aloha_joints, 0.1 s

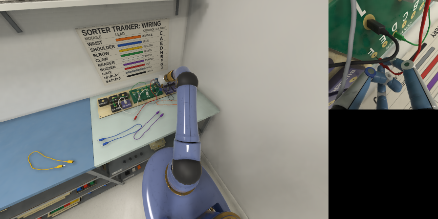R joints 29 54 6 69 62 43 -99, 758 -159 64, 69 39 -61, 54 29 79, 17, tips 0 27 99, 11 0 143, -11 0 144. Torso joints 454. Base. Camera 9 117 654, 57 -28 -77, -44 -90 0
[0.512, 0.945, 0.100, 1.202, 1.089, 0.749, -1.723, 0.12, 0.000, 0.027, 0.099, 0.011, 0.000, 0.143, -0.011, 0.000, 0.144, 0.454, 0.000, 0.000, 0.000]

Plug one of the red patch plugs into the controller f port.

[0.515, 0.947, 0.103, 1.204, 1.092, 0.748, -1.731, 0.02, 0.000, 0.028, 0.099, -0.004, -0.002, 0.135, 0.004, -0.002, 0.136, 0.454, 0.000, 0.000, 0.000]
